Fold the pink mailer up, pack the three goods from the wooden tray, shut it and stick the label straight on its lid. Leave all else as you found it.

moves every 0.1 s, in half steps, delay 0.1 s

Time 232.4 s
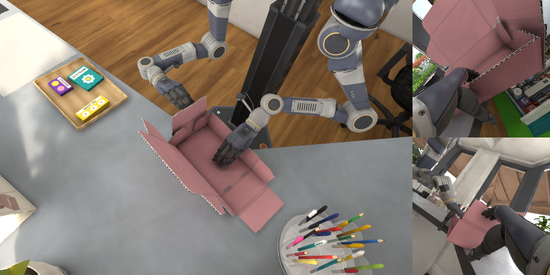C558 R501680389554553434530415457096t515488623i521606624m504606625r487607621l472604602e527675470 L542700356481596481569527567096t515513623i521394624m504393625r488394621l472397603e649657375

R477504507505500509500
R480504507505500509500e481498506
R481504512505500506500 Lt500499500
R482506513505500506500e484498509 Lm500517502
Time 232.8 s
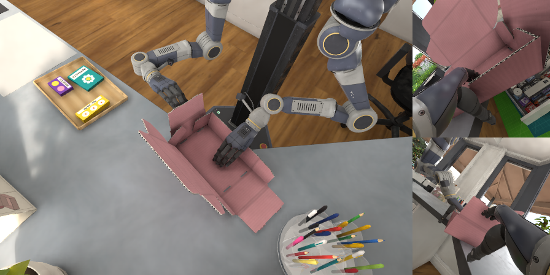C558 R496681391551558437536419454096t515488623i521606624m504607625r487607621l472604602e522675470 L542700356481596481569527567096t515513623i521394624m504393625r488394621l472397603e649657375

R485508510505500506500m500499500
R485508510505500506500
R488506511505500503500e488500511 Lt500501500
R491506511505500503500
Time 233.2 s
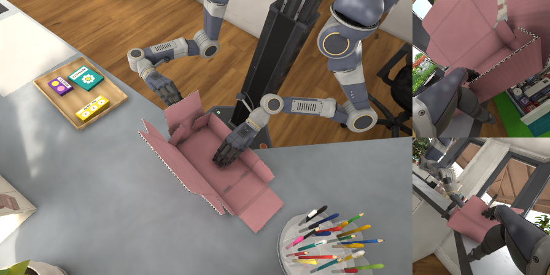C558 R492683394548563439539422451096t515488623i521606624m504606625r487607621l472604602e520675472 L542700356481596481569527567096t515512623i521394624m504394625r488394621l472397603e649657375

R492504509
R494502505503500503500
R495504504 Lt500499500
R498502504
